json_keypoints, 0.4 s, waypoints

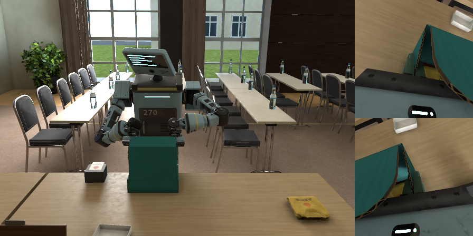R 509 -144 210, 67 -8 -74, -12 -99 0, 3. L 513 122 207, 67 7 -74, 10 -99 1, 3. Base. Camera 2158 99 941, -96 2 -29, 2 100 1
{"right": {"points": [428.8, -134.5, 298.6, 510.4, -132.4, 209.9, 507.7, -155.1, 209.9]}, "left": {"points": [431.8, 114.6, 294.9, 513.7, 111.0, 206.6, 511.4, 133.8, 206.4]}, "base": [0.0, 0.0, 0.000]}

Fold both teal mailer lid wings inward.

{"right": {"points": [407.7, -132.7, 284.4, 498.1, -132.2, 204.5, 494.9, -156.4, 204.6]}, "left": {"points": [412.3, 115.1, 280.8, 502.2, 111.6, 200.5, 499.5, 135.8, 200.1]}, "base": [0.1, 0.2, 0.000]}
